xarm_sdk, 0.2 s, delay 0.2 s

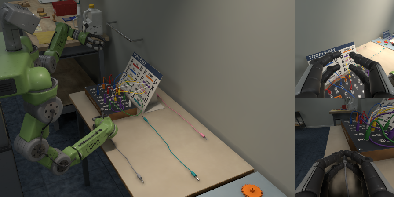R 417 155 27, 14 92 -37, 99 -15 0, 0, tips 18 -7 147, 18 5 147, -18 10 147, -18 -9 147. L 559 451 359, 77 -56 -31, -59 -81 1, 21, tips 18 18 147, 18 -18 147, -18 -19 146, -18 19 147. Base. Camera -60 -1360 1051, 40 78 -49, 89 -45 1
right.set_servo_cartesian([417.2, 155.5, 27.1, 179.7, -68.3, 81.8])
right.set_gripper_position(0)
right.move_thumb(18.1, -7.1, 146.8)
right.move_index(18.4, 5.1, 146.7)
right.move_middle(-18.4, 10.4, 147.2)
right.move_ring(-18.4, -8.5, 146.8)
left.set_servo_cartesian([559.5, 451.0, 359.4, 178.9, -71.9, -34.9])
left.set_gripper_position(138)
left.move_thumb(18.3, 18.4, 146.7)
left.move_index(18.4, -18.2, 146.9)
left.move_middle(-18.4, -18.7, 146.4)
left.move_ring(-18.4, 18.7, 146.8)
base.move(0.0, 0.0, 0.0)

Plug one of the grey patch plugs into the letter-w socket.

right.set_servo_cartesian([416.6, 155.2, 24.3, 180.2, -68.1, 81.3])
right.move_thumb(18.1, 7.9, 138.8)
right.move_index(18.4, -17.9, 134.7)
right.move_middle(-18.4, -13.6, 135.2)
right.move_ring(-18.4, 14.5, 134.8)
left.set_servo_cartesian([559.8, 450.9, 359.3, 178.9, -71.9, -34.9])
left.set_gripper_position(140)
left.move_middle(-18.4, -18.6, 146.4)
left.move_ring(-18.4, 19.3, 146.8)
base.move(-0.1, 0.1, 0.0)
